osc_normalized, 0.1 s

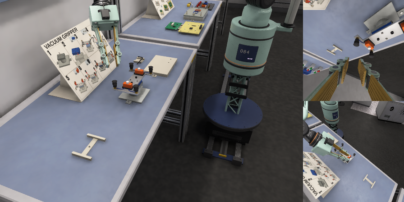R 968 -546 211, 59 45 -67, -64 76 -5, 32. Base. Camera 1777 -49 682, -75 -29 -59, -36 93 0

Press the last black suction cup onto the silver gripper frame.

[-0.004, 0.000, 0.018, 0.000, 0.000, 0.000, 0.64, 0.000, 0.000, 0.000]
